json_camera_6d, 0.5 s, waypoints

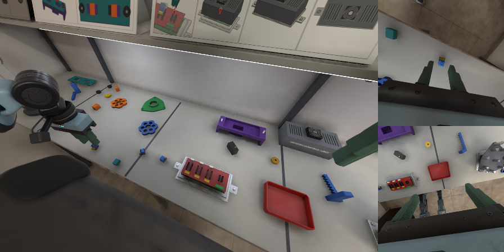R 277 60 164, 0 66 75, 92 29 -26, 110. L -354 53 450, -1 66 75, -98 -15 12, 36. Base. Head 23 49. Camera 421, 0 -66 -75
{"right": {"position": [0.277, 0.060, 0.164], "rotation": [0.388, -0.691, 0.610, 0.922, 0.292, -0.256], "gripper": 0.110}, "left": {"position": [-0.354, 0.053, 0.450], "rotation": [-0.194, 0.732, -0.653, -0.981, -0.153, 0.120], "gripper": 0.036}, "base": [0.000, 0.000, 0.000], "head": [0.398, 0.848]}

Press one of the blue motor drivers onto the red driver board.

{"right": {"position": [0.277, 0.061, 0.164], "rotation": [0.388, -0.691, 0.609, 0.922, 0.291, -0.257], "gripper": 0.110}, "left": {"position": [-0.355, 0.063, 0.463], "rotation": [-0.185, 0.733, -0.655, -0.983, -0.144, 0.116], "gripper": 0.036}, "base": [0.000, 0.000, 0.000], "head": [0.397, 0.848]}
